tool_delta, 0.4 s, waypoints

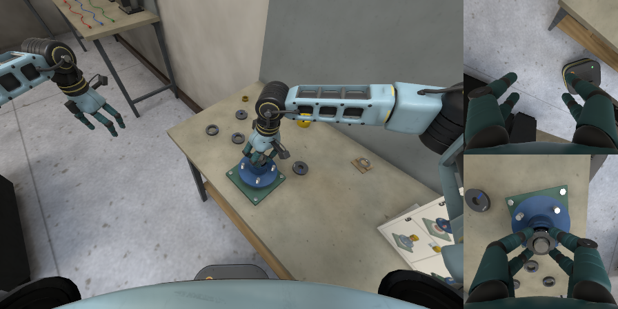R 91 490 330, 0 100 -1, -86 0 -51, 20, tips 19 -17 130, 19 19 131, -19 20 131, -19 -19 130. L -402 435 416, 1 100 0, 94 0 -33, 71, tips 19 44 131, 19 -43 131, -19 -44 131, -19 44 131. Base. Camera 621, 0 82 57, 100 0 0

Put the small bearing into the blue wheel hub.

R500500500500500500499t500499500i500501500m500501500r500499500 L500500500500500500501t500500500i500500500m500500500r500500500
